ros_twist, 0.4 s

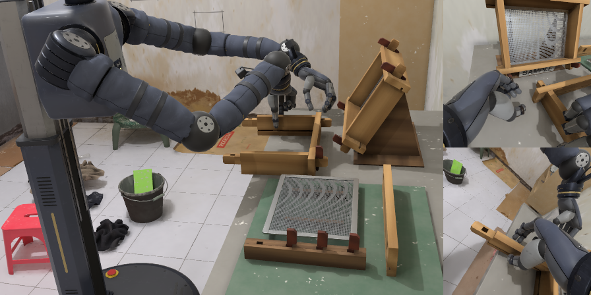R 538 113 864, -2 -1 -100, 18 98 -2, 34, tips 15 22 125, 23 71 125, 6 71 125, -10 40 66, -21 39 60. L 665 175 877, -14 -63 -76, -98 21 0, 24, tips 15 -28 124, 21 -67 125, 4 -67 125, -13 -67 122, -28 -69 109. Camera 472 -1287 1413, -7 91 -41, 100 4 -8

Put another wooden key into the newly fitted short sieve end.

right_twist: {linear: {x: -0.044, y: 0.023, z: -0.003}, angular: {x: 0.00, y: 0.00, z: 0.00}}
right_gripper: {position: 0.034}
right_thumb: {thumb_x: 0.000, thumb_y: 0.000, thumb_z: 0.000}
right_index: {index_x: 0.000, index_y: 0.000, index_z: 0.000}
right_middle: {middle_x: 0.000, middle_y: 0.000, middle_z: 0.000}
right_ring: {ring_x: 0.000, ring_y: 0.000, ring_z: 0.000}
right_little: {little_x: 0.000, little_y: 0.000, little_z: 0.000}
left_twist: {linear: {x: 0.000, y: 0.000, z: 0.000}, angular: {x: 0.00, y: 0.00, z: 0.00}}
left_gripper: {position: 0.024}
left_thumb: {thumb_x: 0.000, thumb_y: 0.000, thumb_z: 0.000}
left_index: {index_x: 0.000, index_y: 0.000, index_z: 0.000}
left_middle: {middle_x: 0.000, middle_y: 0.000, middle_z: 0.000}
left_ring: {ring_x: 0.000, ring_y: 0.000, ring_z: 0.000}
left_little: {little_x: 0.000, little_y: 0.000, little_z: 0.000}
